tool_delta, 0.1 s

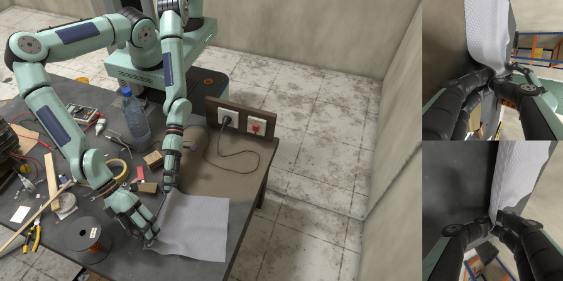R -223 862 375, 54 69 -48, 74 -67 -13, 0, tips 0 -5 176, 15 5 177, -15 3 178. L -182 855 546, -11 45 -89, 5 -89 -46, 0, tips 0 0 174, 15 -6 178, -15 -7 179. Camera 1305, -3 75 66, 100 4 0

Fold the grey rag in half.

R499507495504496500500t500528483i500478488m500477487 L499506497499498496500t500475484i500523488m500526486
